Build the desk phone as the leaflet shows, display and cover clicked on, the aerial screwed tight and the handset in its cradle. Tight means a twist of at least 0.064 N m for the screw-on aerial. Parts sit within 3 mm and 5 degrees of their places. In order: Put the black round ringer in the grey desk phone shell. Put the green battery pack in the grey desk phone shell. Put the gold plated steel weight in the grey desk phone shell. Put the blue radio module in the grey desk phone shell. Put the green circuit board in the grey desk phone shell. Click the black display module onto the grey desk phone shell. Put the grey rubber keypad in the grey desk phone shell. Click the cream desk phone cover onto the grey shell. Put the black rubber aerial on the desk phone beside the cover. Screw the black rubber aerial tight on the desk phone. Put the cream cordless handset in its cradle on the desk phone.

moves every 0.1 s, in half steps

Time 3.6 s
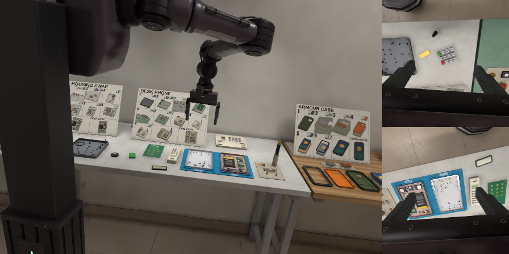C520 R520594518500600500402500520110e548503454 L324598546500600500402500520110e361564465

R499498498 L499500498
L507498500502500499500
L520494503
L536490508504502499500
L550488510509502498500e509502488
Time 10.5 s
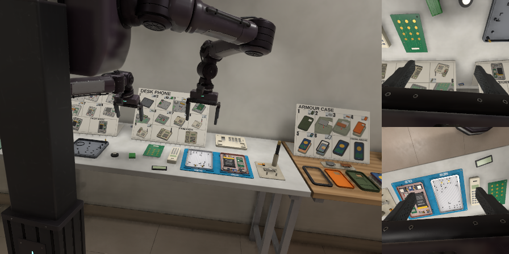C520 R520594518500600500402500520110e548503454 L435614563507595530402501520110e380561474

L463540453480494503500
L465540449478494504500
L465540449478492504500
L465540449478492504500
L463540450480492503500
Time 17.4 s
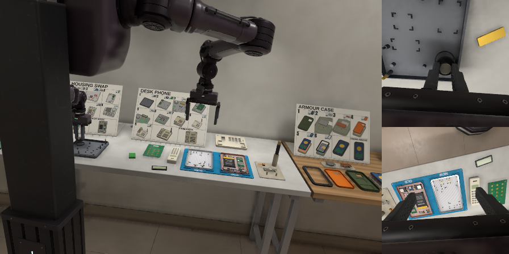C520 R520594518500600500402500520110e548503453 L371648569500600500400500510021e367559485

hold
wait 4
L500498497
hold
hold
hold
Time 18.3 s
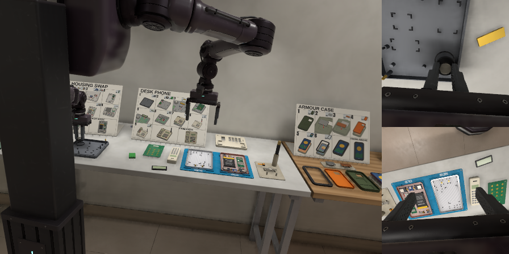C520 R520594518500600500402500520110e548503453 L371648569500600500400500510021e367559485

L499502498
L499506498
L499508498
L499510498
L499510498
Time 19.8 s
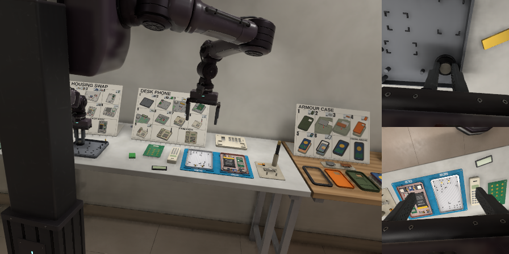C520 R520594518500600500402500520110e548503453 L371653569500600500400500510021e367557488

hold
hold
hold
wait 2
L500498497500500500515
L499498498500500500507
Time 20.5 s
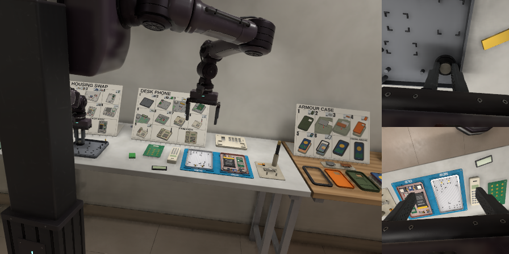C520 R520594518500600500402500520110e548503453 L371653569500600500400500510021e367557488

hold
L498498497
hold
hold
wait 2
L499482498
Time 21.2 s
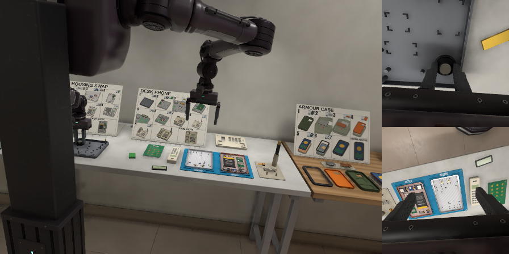C520 R520594518500600500402500520110e548503453 L371653569500600500400500510028e367557487

L499466498
L502458496500504500500
L508456494500508500507
L523460491500518500500
L539468486499526498513
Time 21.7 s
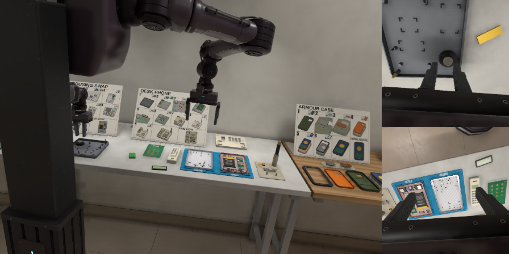C520 R520594518500600500402500520110e548503453 L374643568500600500401500517028e367560481

L554476482499530498500
L563480481500530500508
L567484480500532500500
L565492480500530500500
L563498481500530500500
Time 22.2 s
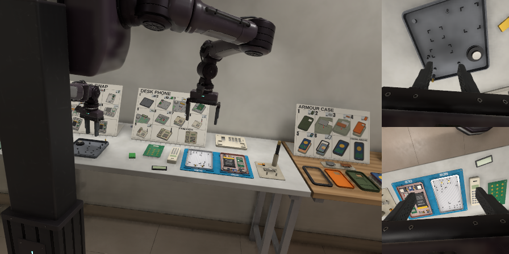C520 R520594518500600500402500520110e548503454 L391638563500600500410500544045e370561477

L561500482500530500504
L561500482500530500500
L561498482499532498500
L560498480500532497500
L559500479502530499503
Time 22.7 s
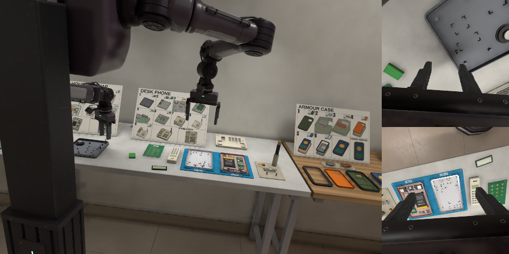C520 R520594518500600500402500520110e548503454 L408638558500600500428500569049e373561477

L559504479500530500500
L559504482500530500500
L559506482500530500500
L560506480500530500504
L557508480499530498500
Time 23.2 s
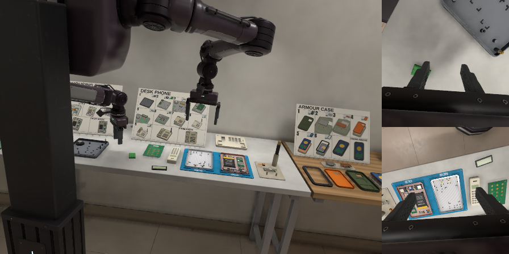C520 R520594518500600500402500520110e548503454 L425640553499600500450499587056e377560480

L554508482499530498500
L554508482502530499500
L550510483502530499500
L538520484500522500500
L527528490500514500500
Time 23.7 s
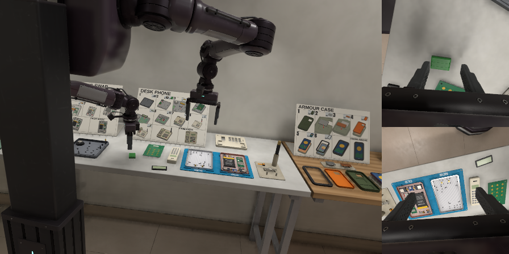C520 R520594518500600500402500520110e548503454 L440644548499600500475500597056e384556484

L517526492500510500500
L508516494
L500506497500502497500
hold
L498498497500500500500
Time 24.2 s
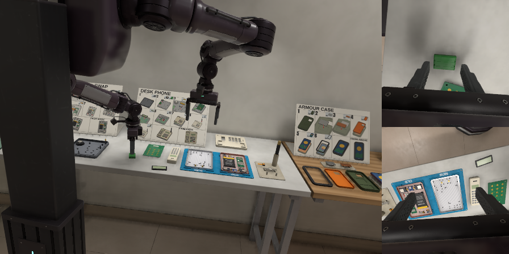C520 R520594518500600500402500520110e548503454 L442649547500600500480500598056e387555487

hold
hold
L499502498
L499508498
L499514498
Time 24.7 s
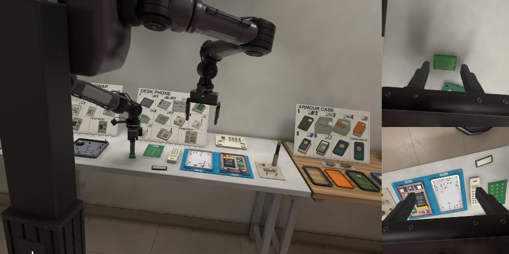C520 R520594518500600500402500520110e548503454 L443650547499600500480500598056e388554488

L499516498
L499510498
Le503488518
L496498498502500499497
L495504496500500500500
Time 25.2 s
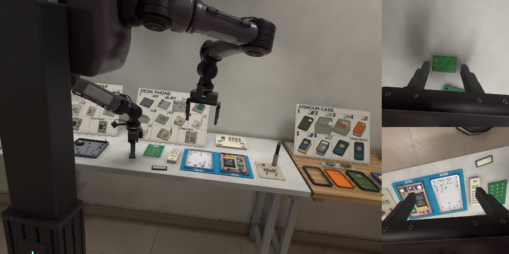C520 R520594518500600500402500520110e548503454 L443652548500600500480499598056e389552490

L499512496
L500508497
L498504497
hold
hold
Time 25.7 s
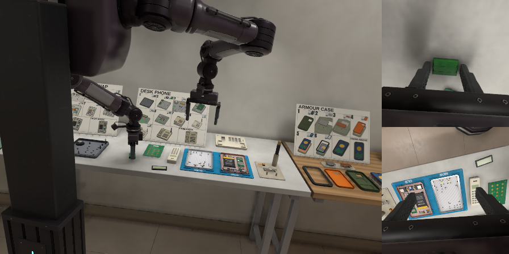C520 R520594518500600500402500520110e548503454 L443655547499600500480500598053e391550492

L496496498500500500495
hold
hold
hold
L498496497502500499495
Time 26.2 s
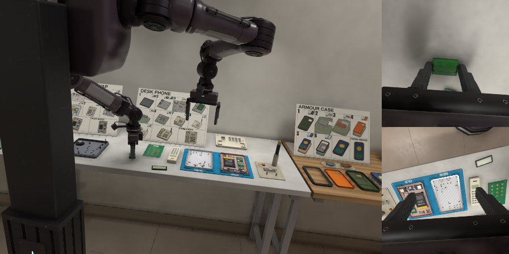C520 R520594518500600500402500520110e548503454 L443655547499600500480500598048e392550492

hold
L495498496500500500495
hold
hold
hold
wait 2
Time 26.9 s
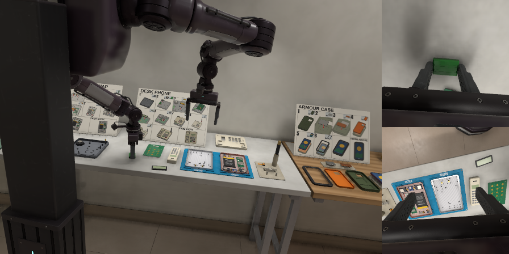C520 R520594518500600500402500520110e548503454 L443655547499600500480500598045e391550492

L496496495
hold
hold
L496496498
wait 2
L496486498
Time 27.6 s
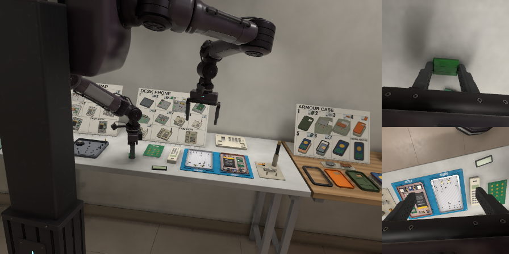C520 R520594518500600500402500520110e548503454 L443655547499600500480500598045e391551491

L493472498
L489456498500502500500
L484446499e470514490
L477458499500504500500
L473476500
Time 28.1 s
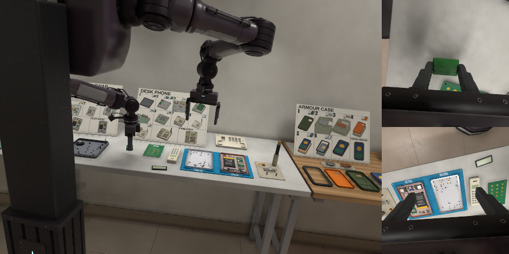C520 R520593518500600500402500520110e548503454 L439644547500600501482499598045e382556487

L467490499499506498500
L462494499500506500500
L450496497500506500500
L442494496500508500500
L435498496500508500500
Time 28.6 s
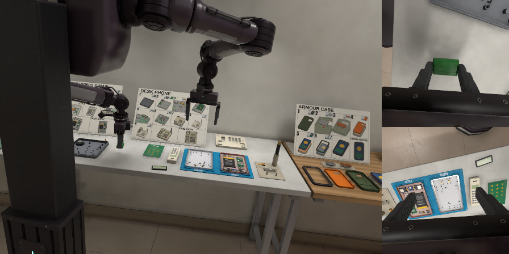C520 R520594518500600500402500520110e548503454 L427643547500600500489500599045e374559483

L433500497500506500500
L429498498500506500500
L426496500500506500500
L424496502500506500500
L424498499500508500500
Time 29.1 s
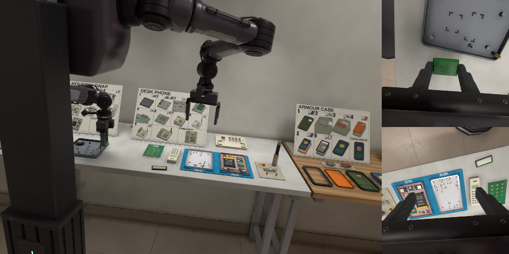C520 R520594518500600500402500520110e548503454 L407642548500600501495499600045e363561478

L423500497500508500500
L423500497500506500500
L423500497498506501500
L426498498500506500500
L432498498500506500500
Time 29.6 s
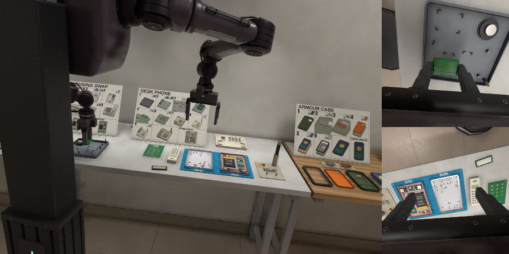C520 R520594518500600500402500520110e548503454 L386642548500600501501499600045e353561475

L433500497500506500500
L438508496500506500500
L444516499500506500500
L453522500500504500500
L463522500500504500500
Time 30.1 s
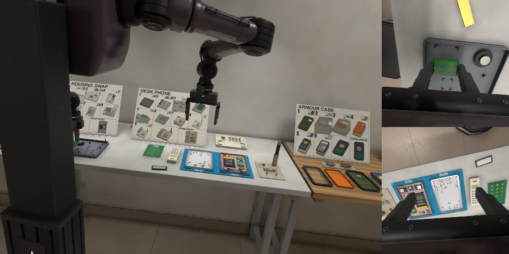C520 R520594518500600500402500520110e548503454 L372647548500600500506500600045e345559474

L476516498
L484508499
hold
hold
hold
hold
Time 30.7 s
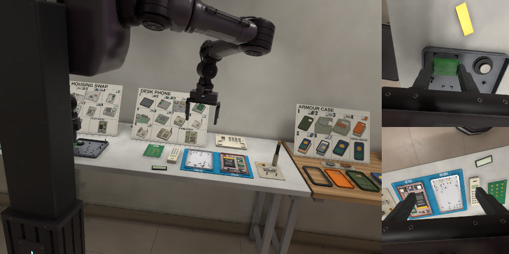C520 R520594518500600500402500520110e548503454 L369648548500600500507500600045e343558475

hold
L502500499
hold
L502500499
hold
hold
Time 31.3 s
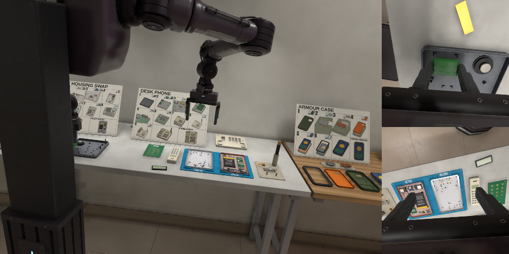C520 R520594518500600500402500520110e548503454 L370649549500600500507500600045e344558475

L499498498500502500500
L499502498
L499508498
L499510498
L499510498
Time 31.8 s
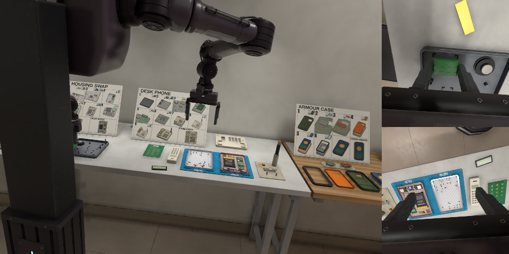C520 R520594518500600500402500520110e548503454 L370651549499600500508500600045e344558476

L499508498
L499508498
L499508498
L499506498
L499504498
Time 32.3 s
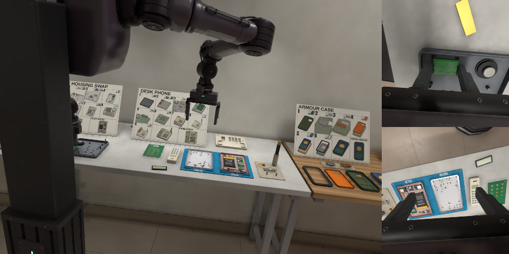C520 R520594518500600500402500520110e548503454 L369653549499600500508500600045e344558477

L499502498
L499502498
L499502498
L499504498
L499498498
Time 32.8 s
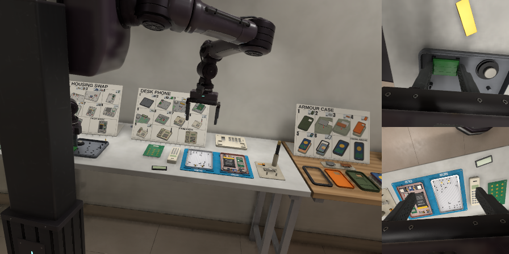C520 R520593518500600500402500520110e548503454 L369654549499600500508500600045e344558477

hold
hold
hold
hold
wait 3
L499498496
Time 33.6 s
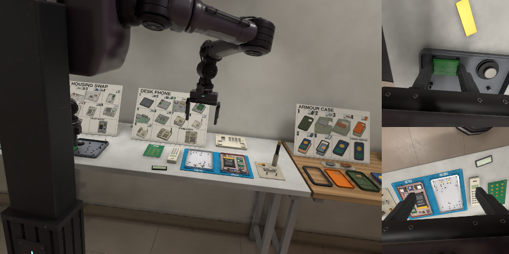C520 R520594518500600500402500520110e548503454 L369654549499600500508500600045e344558477

hold
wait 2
L499500498
L499502498
L500502497
L500504497
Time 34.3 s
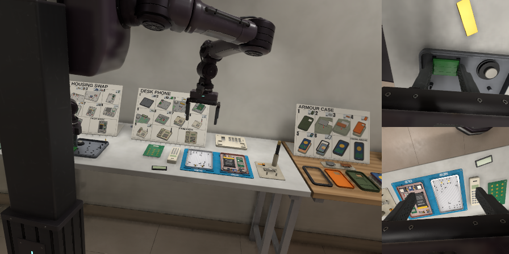C520 R520594518500600500402500520110e548503454 L370654548499600500508500600045e344558477

L499502498
L499498498
hold
hold
hold
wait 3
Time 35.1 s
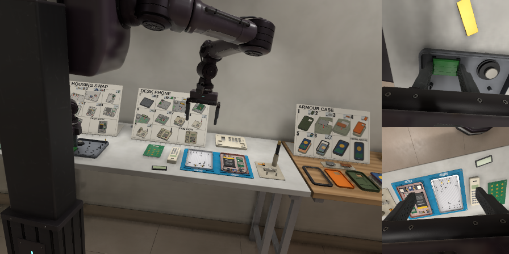C520 R520594518500600500402500520110e548503454 L370654548499600500508500600045e344558477

L499500498
L499502498
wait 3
L499504498
hold
hold
L499500498
L499498498500502500514
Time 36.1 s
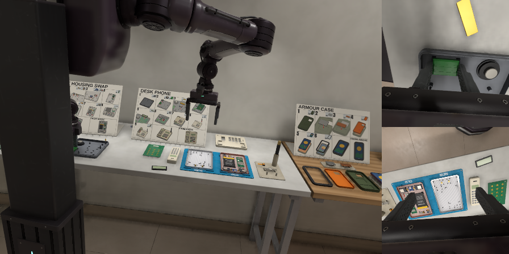C520 R520594518500600500402500520110e548503454 L370654548499600500508500600045e344558477

L499498498500502500506
hold
hold
hold
hold
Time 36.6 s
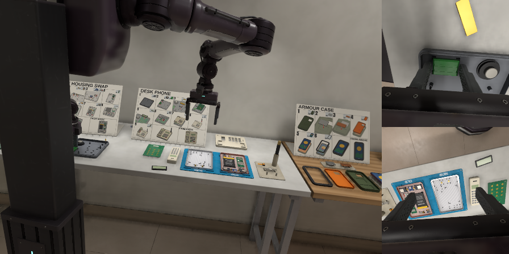C520 R520594518500600500402500520110e548503454 L370654549499600500509500600051e344558477

L499498498
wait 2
L499488498
L499476498
L497466500
L494462499500498500497
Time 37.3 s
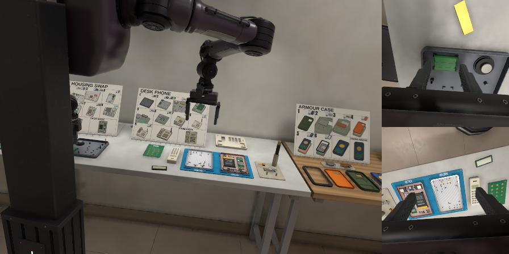C520 R520594518500600500402500520110e548503454 L369648549499600500509500600051e343558476

L491472502500488500500
L485486504499478498500
L472492509499472498500
L461494514500470500495
L453494517500470500500
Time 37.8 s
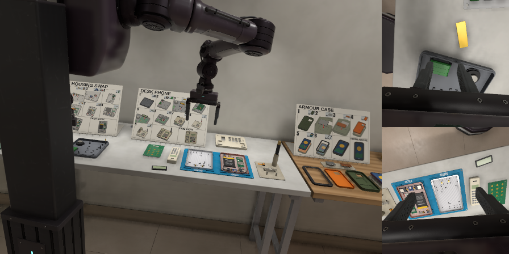C520 R520594518500600500402500520110e548503454 L362645552500600500486500599044e344558475

L449496518500472500495
L449502515501472502500
L456508515501474502496
L467514512502478499500
L473518507502482499500
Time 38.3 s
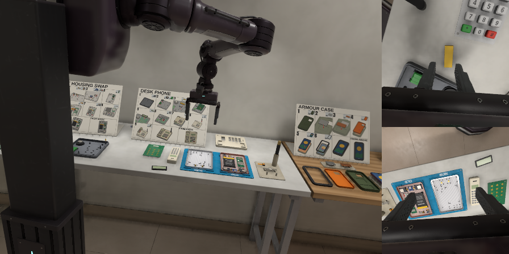C520 R520593518500600500402500520110e548503454 L351648556500600500463500593035e343557478

L481516504500488500500
L487510502501494502500
hold
L498500497500498500500
hold
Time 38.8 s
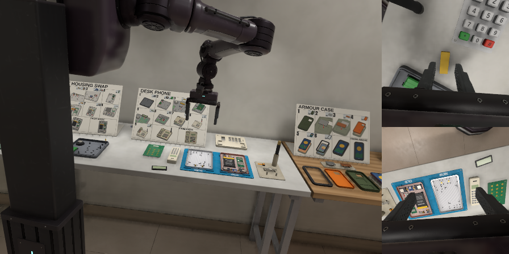C520 R520593518500600500402500520110e548503454 L348650557500600500458500591035e343556480

hold
L500500497500500500497
L502504499
L503506498
L503508498
L500510497
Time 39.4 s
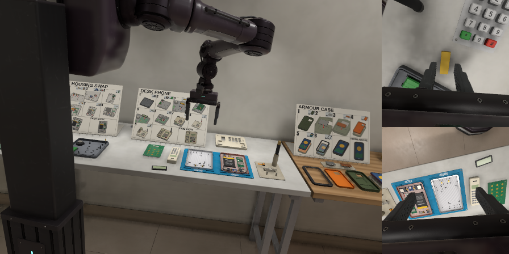C520 R520594518500600500402500520110e548503454 L349651557500600500458500591032e343556480

L500508497
L500508497
L502510499
L500510500
L499506498
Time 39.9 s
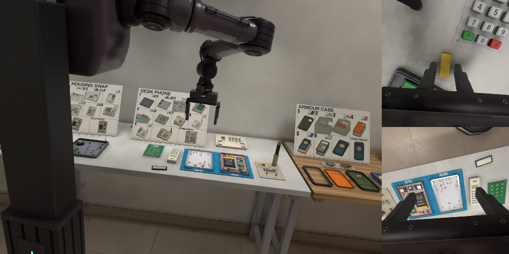C520 R520594518500600500402500520110e548503454 L349654557500600500458500591032e344556482

L499504498
L500504497
L500502497
L500502497
L500504497
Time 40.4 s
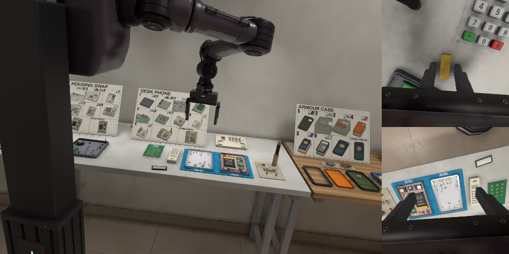C520 R520594518500600500402500520110e548503454 L349656557500600500458500591032e344556482

L500504497
L499498498
hold
hold
hold
